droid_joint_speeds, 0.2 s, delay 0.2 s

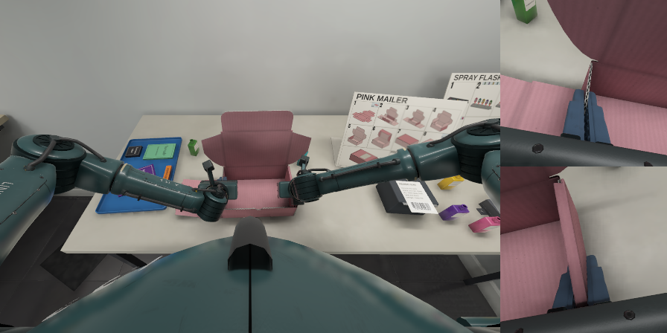R joints 79 31 -124 103 31 -55 101, 473 -138 26, 50 1 -86, 3 -100 0, 9. L joints 72 24 -121 102 4 -72 118, 498 94 55, 80 1 -60, 1 -100 0, 2. Torso joints 494. Base. Head 0 50. Camera 103 1 597, 65 0 -76, 0 -100 0

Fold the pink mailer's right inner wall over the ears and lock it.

[-0.02, 0.00, 0.00, -0.01, -0.01, 0.01, 0.01, 0.93, 0.00, 0.00, 0.00, 0.00, 0.00, 0.00, 0.00, 1.00, -0.001, 0.000, 0.000, 0.00, 0.00, 0.00]
